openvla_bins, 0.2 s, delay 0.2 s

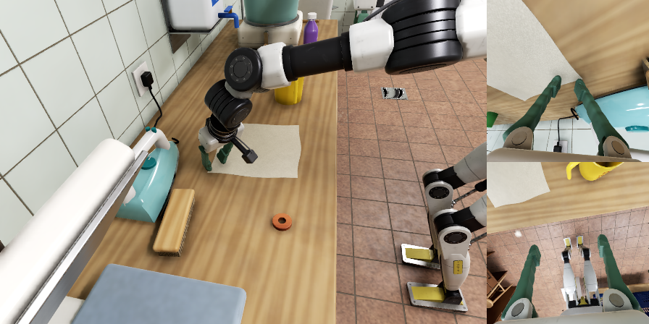R 302 -297 834, 7 75 66, 22 -66 72, 124. L -78 -4 838, -19 46 87, -81 43 -41, 30. Camera 567, -7 -75 -66

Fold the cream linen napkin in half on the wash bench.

128 128 128 128 128 128 255 128 129 129 128 128 128 61
